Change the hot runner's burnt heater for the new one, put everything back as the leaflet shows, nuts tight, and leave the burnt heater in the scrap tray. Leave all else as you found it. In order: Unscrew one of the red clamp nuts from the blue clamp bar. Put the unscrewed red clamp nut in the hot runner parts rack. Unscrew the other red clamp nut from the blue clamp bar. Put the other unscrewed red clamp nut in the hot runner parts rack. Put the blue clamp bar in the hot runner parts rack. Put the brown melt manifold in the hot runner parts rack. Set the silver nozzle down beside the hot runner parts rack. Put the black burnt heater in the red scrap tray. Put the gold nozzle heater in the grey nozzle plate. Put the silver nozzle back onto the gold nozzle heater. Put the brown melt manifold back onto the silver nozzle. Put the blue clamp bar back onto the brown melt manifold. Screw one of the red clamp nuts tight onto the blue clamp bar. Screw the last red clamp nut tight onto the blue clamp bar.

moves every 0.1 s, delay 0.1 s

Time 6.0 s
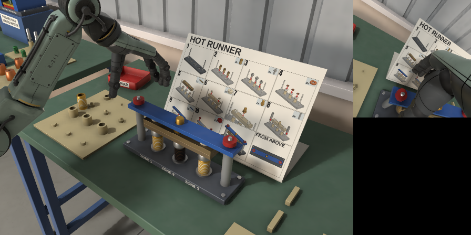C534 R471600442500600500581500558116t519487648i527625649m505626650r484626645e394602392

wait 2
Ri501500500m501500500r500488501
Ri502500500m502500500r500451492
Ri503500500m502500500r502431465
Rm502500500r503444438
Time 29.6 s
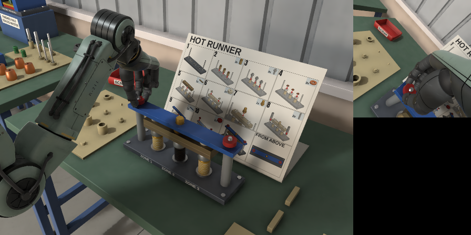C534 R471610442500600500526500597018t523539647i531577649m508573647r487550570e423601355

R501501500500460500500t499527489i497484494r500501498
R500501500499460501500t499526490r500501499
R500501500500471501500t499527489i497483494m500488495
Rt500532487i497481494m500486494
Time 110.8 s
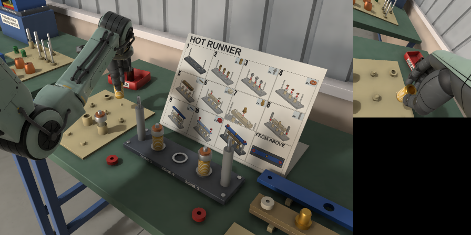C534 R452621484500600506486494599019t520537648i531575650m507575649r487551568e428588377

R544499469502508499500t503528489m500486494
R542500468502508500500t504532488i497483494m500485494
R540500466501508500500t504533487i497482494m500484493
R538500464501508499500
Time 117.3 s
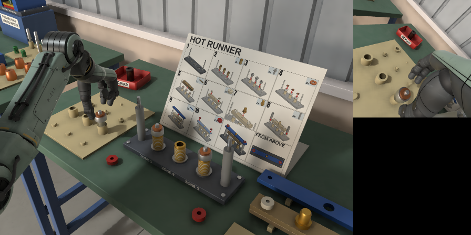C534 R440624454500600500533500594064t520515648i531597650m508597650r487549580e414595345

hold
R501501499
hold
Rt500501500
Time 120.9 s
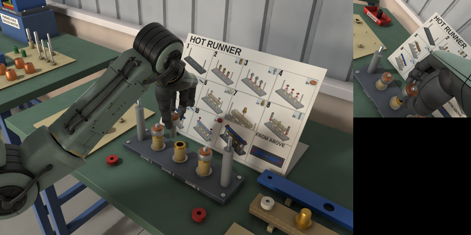C534 R496611419499600500533500595026t520534648i531579650m507578649r487551567e426595349

R508509502
R503508501
R500505500
Rt503531489m500485494
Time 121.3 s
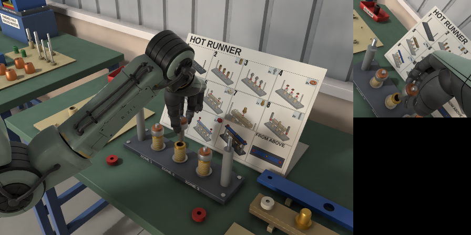C534 R500614420500600500533500595026t520534648i531579650m507578649r487551567e428594350

hold
hold
R499500500
R498501501t503530490
R498503501
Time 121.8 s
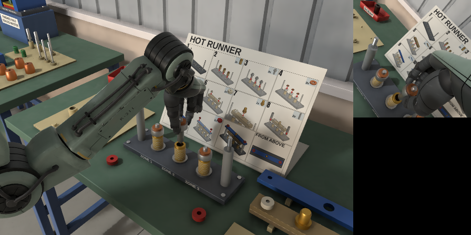C534 R499615420500600500533500594026t520534648i531579650m507578649r487551567e427594350

R499507500t503529490i497483494m501486494
R499513500
R499518500
R500518500
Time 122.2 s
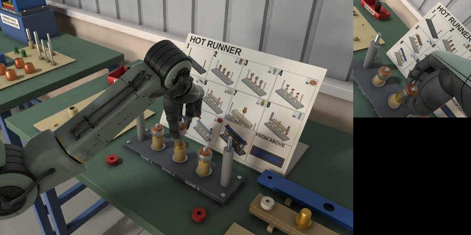C534 R499620420500600500533500594026t520533648i532578650m508578649r487551567e426595349

R500517499
R500514499
R500511500
R500507500
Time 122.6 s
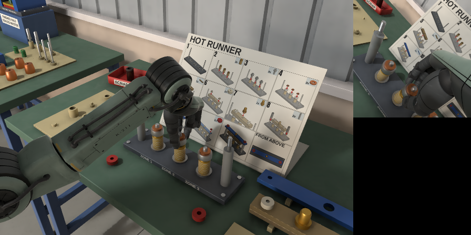C534 R499627420500600500533500594026t520533648i532578650m508578649r487551567e423595348

R499504500
hold
R500500500t503531490
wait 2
R500501500t501516496i498491498m500493498
R500501500500501500500t500500499i500499500m500499500
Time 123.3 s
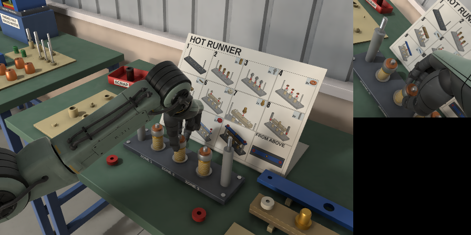C534 R499629420500600500533500594026t520533648i532578650m508578649r487551567e423595347

Rt500499500i500501500m500501500
hold
Ri500501500m500501500
R500500500500499500500t500500499i500501500m500501500
R500496500t500496500i500505500m500505500r500500501
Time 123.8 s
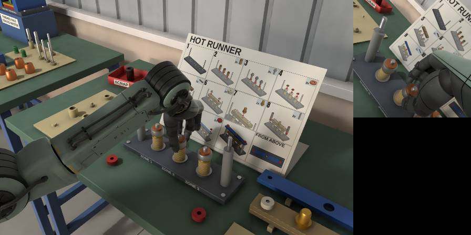C534 R499629420500600500534500594031t520530649i532580650m508580650r487551567e422595347

R500491499t500492500i499509500m500510500r500498506
R501486499t500490500i499511500m500512500
R501484499t500490500i499510500m500511500r500499507
R502483498500501500500t500490500i500510500m500509500r500499507
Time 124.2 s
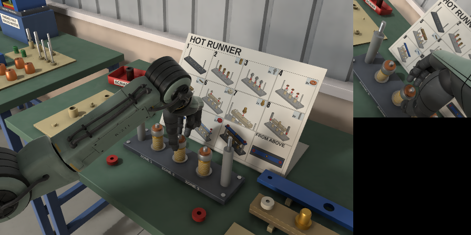C534 R499625420500600500533500594048t520523648i531589650m508590650r487549572e423595348

R506484494500502500500t500490500i500510500m500509500
R515486487500503500500t500492500
R524489480500504500500r500500501
R533493474499505501500
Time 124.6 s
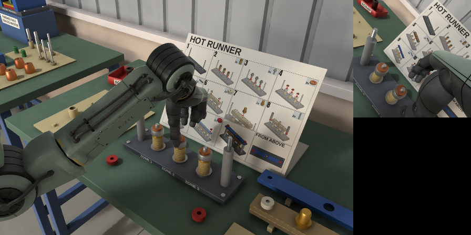C534 R502618417501600501536499593072t519511648i531602650m508602650r487548579e426594349

R538496469499505501500
R540497467500505500500
R539498467500506499500
R538498466499506499500
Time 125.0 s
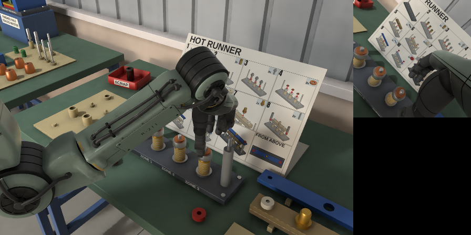C534 R518616403500600501542499591075t519509648i531602650m508603650r487548579e435593349

R539498466499505500500
R539500466499505500500
R539503466499505499500
R539506466499505499500
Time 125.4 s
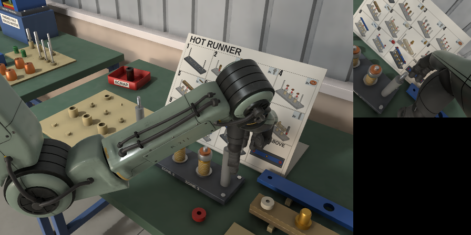C534 R535616388499600501550500587075t519509648i531602650m508603650r487548579e446590347

R538509465500506499500
R535514467500506499500
R532519470499505499500
R526522476499505499500
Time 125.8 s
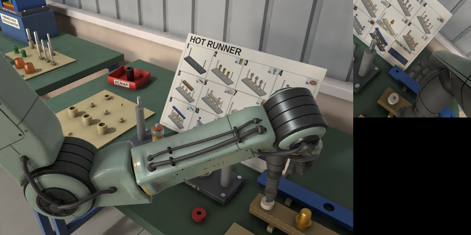C534 R552620372499600501557499582075t519509648i531602650m508603650r487548579e457586342

R520523483499504499500
R514521489499503499500
R509517493500503499500
R504513496
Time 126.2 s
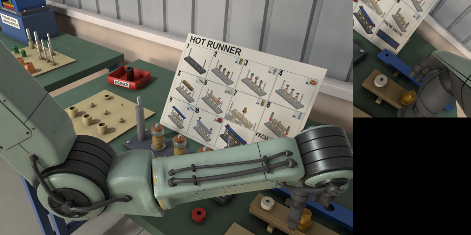C534 R562630364499600500562500579075t519509648i531602650m508603650r487548579e462583340

R501509498
R500504500
R500501501
hold
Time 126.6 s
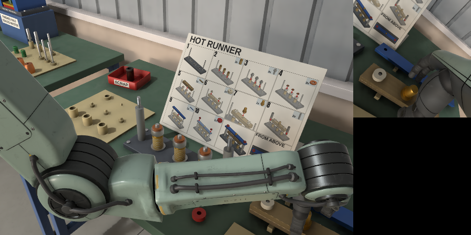C534 R563634362500600501563500578075t519509648i531602650m508603650r487548579e462583339

hold
R500508500t500504500i500499500m500498500
R500516500t500507500i500495500m500495500
R500519500t500510500i500492500m500492500
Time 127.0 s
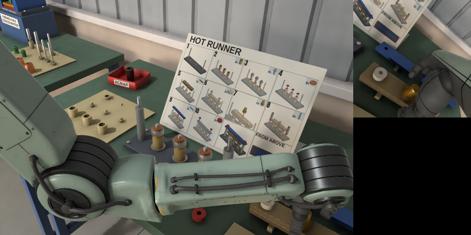C534 R563636363500600500563500578072t520511648i531602650m508602650r487548579e462583339

R500517500t500511500i500490500m500490500
R500511500t500511500i500489500m500489500
R500503501500501500500t500509500i500489500m500489500
Rt500509500i500489500m500490500
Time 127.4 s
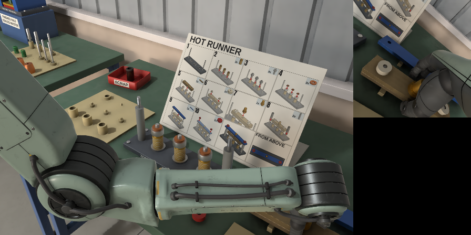C534 R563642363500600500563500578046t520524648i531588650m508589650r487548579e462583339

R500500501t500496500i500490500m500490500
Rt500501500i499498500m500499500
Rt501509498i499498498m500498498r500500498
Rt501517497i499496498m500497498r500500496
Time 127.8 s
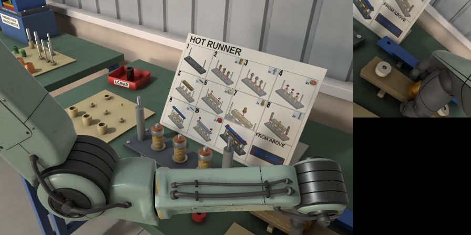C534 R563642363500600500563500577042t519522649i531582651m508583650r487548579e462583340

Rt502518497i499494498m500495498
Rt502520496i499491498m500492497r500500496
Rt504535489i498483495m499485494r500500497
Rt505547482i497476493m499478491r500500497
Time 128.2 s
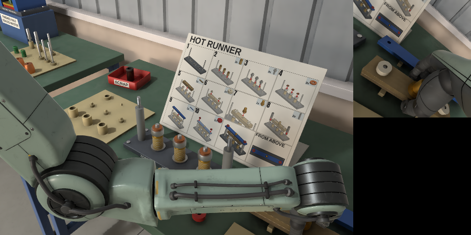C534 R563642363500600500563500577039t519525648i531583650m508583649r487548574e462583340

Rt506548481r500501497
Rt506548481i498475492m499477491r500501497
Rt506548481i498475492r500501497
hold
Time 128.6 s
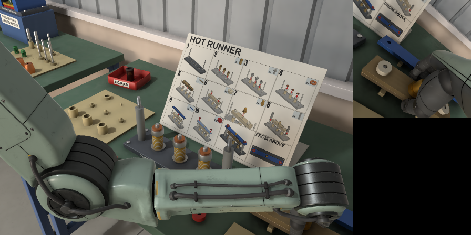C534 R563642363500600501563500577037t519526648i531582650m509583649r487549570e462583340

R500500500r500501498
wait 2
R500497500r500501499
R500492500e500491500
R500485500e501484500
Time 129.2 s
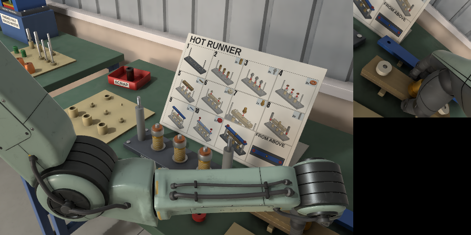C534 R563642363500600500564500577037t519526648i531582650m509583650r487551568e462583340

R501480501500499499500e501484500
R501481500e502490500
R500480500
hold
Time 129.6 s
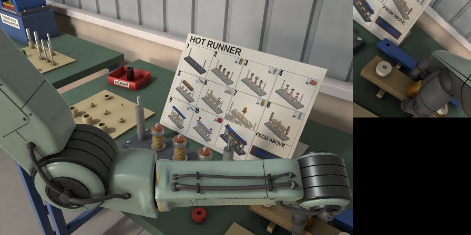C534 R563639363500600500563500578038t519527648i531583650m509583650r487551567e462578340

hold
hold
R500489500
R500485500
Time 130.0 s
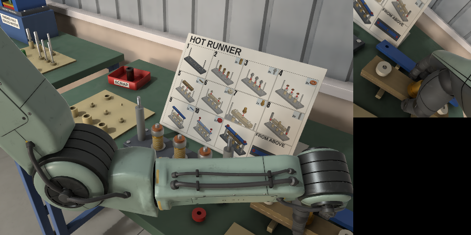C534 R563637363500600500563500578038t519526648i531583650m509583650r487551567e462578340

R499480500
R498477500
R498475501
R497474502
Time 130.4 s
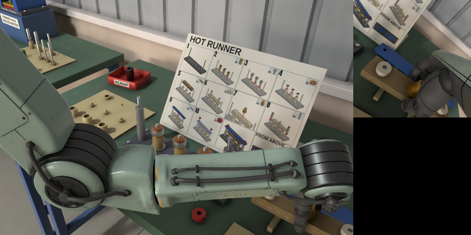C534 R563633363500600500563500578038t519526648i531583650m509583650r487551567e462578340

R496473503
R495473503
R494473504
R493474505
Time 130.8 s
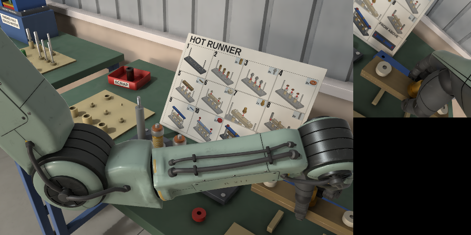C534 R562624364500600500563500578038t519526648i531583650m509583650r487551567e461578340

R493474505
R492474505
R491474505
R490475506499501501500
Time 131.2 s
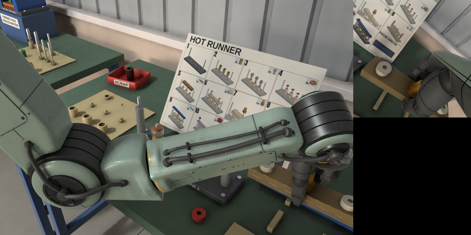C534 R559616366500600500563500578038t519526648i531583650m509583650r487551567e460579341

R489475508
R488475510500500500500
R486475512
R483476514
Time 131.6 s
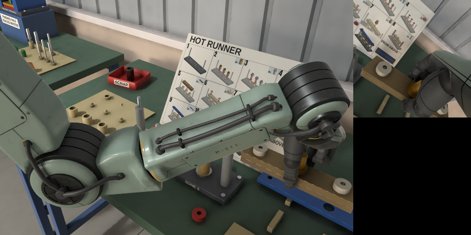C534 R555608370500600499564501577038t519526648i531583650m509583650r487551567e459579342

R480478517
R477480519
R474482522
R472483524
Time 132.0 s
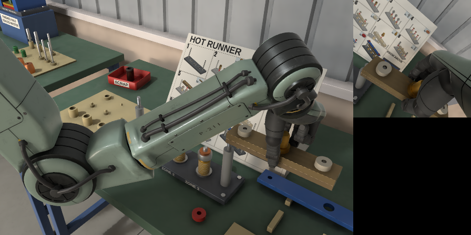C534 R547602378500600500564500577038t519526648i531583650m509583650r487551567e454581345

R470485525
R469487525
R468490526500500501500
R468492527
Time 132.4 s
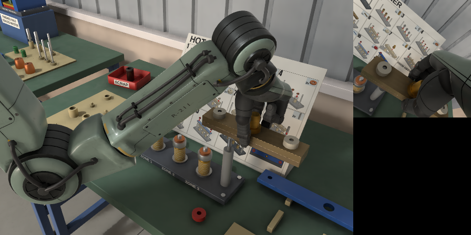C534 R535598389500600499564500577038t519526648i531583650m509583650r487551567e446584348

R468492528500500500500
R467493528
R467494527
R468495526
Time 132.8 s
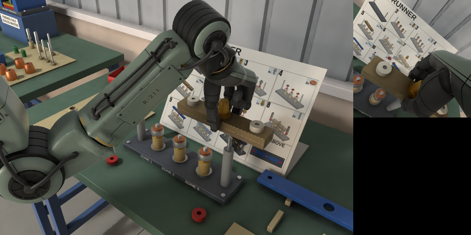C534 R521598402500600499564501577038t519526648i531583650m509583650r487551567e437587351

R471496524
R473497522500501501500
R477499519
R480503517
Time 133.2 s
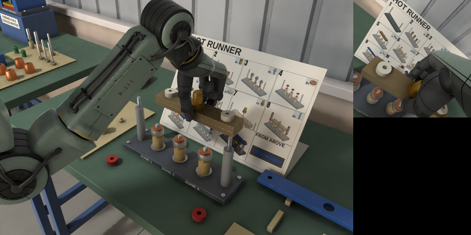C534 R508600413499600498564502576038t519526648i531583650m509583650r487551567e430588351

R485507512
R489509509
R493511505
R495512502
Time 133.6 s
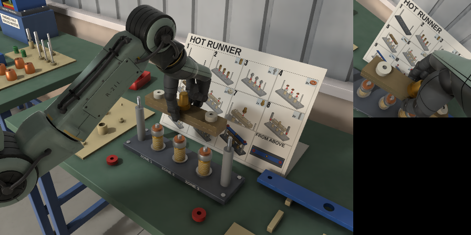C534 R501605419499600498565502576038t519527648i531583650m509583650r487551567e425589350

R497511500
R497511500
R498510500
R498509500
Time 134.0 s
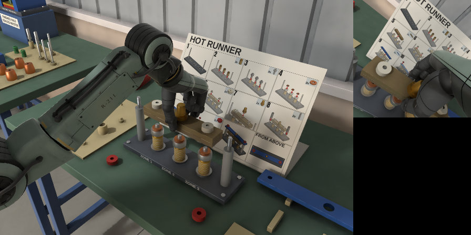C534 R500614420499600498565502576038t519527648i531583650m509583650r487551567e421589348

R499503500
R499498499
R499495499
hold
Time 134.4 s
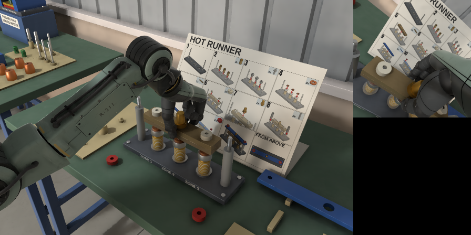C534 R500619421499600498565502576038t519527648i531583650m509583650r487551567e420590346

hold
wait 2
R499491499
hold
R499491499
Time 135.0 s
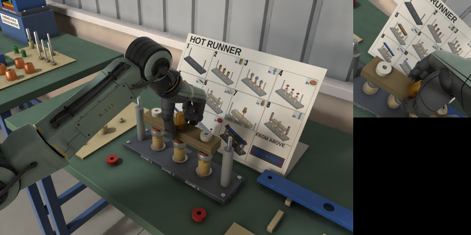C534 R500619421499600498565502576038t519527648i531583650m509583650r487551567e419590346

hold
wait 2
R498493499
R498494499499500499500
hold
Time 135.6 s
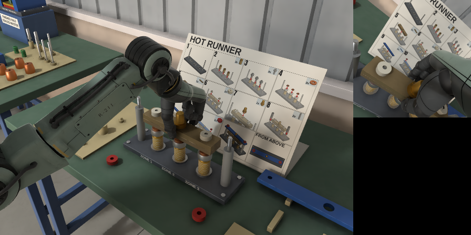C534 R499619420499600498565502576038t520527648i531583650m509583650r487551567e419590346

R499495499
R499496499
R499498499
R499498499
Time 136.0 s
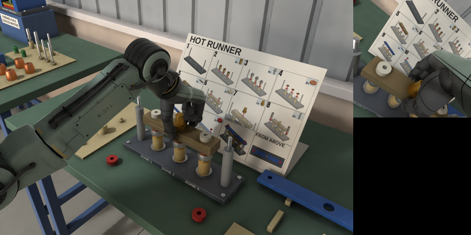C534 R499620420500600498565502576038t520527648i531583650m509583650r487551567e419590346

R498499499
R499498499
R499497499
hold
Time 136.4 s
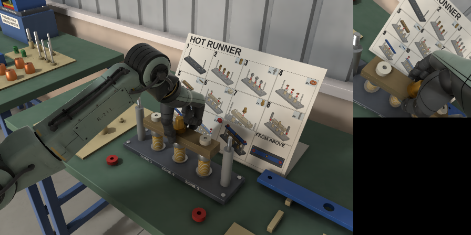C534 R499623420500600497565502576038t519526648i531583650m509583650r487551567e418590345

hold
R499500499t502526493i498487496m499487495
Rt500499500i500499500m500499500
R499499499i500501500m500501500
